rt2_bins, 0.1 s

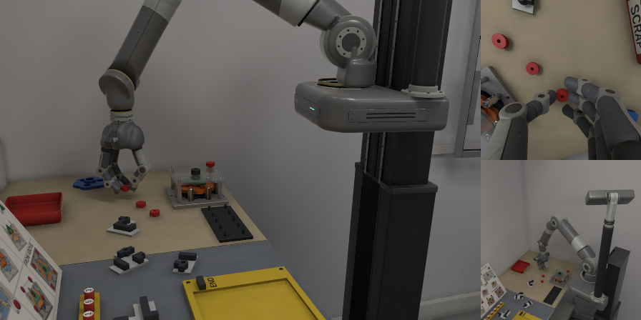R 609 -155 49, -1 0 -100, 94 -34 -1, 19, tips 0 -20 175, 30 14 176, 0 23 179, -30 14 176. Base. Camera 500 1081 467, -16 -95 -28, -99 16 2

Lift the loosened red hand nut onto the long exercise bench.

0 128 128 123 127 129 126 248 128 128 128 128 128 128 128 128 128 128 128 128 128 128 128
